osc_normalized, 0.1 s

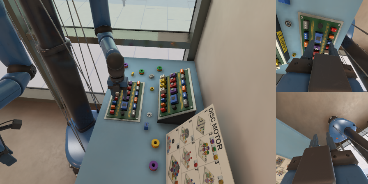R 323 -418 187, 0 0 -100, -100 1 0, 30. L 329 84 115, 0 1 -100, -79 -61 -1, 50. Base. Camera 817 -278 761, -49 50 -72, 72 70 0

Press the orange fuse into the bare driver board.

[0.000, 0.000, 0.000, 0.000, 0.000, 0.000, 0.36, -0.005, -0.100, 0.050, 0.000, 0.000, 0.000, -0.06, 0.000, 0.000, 0.000]
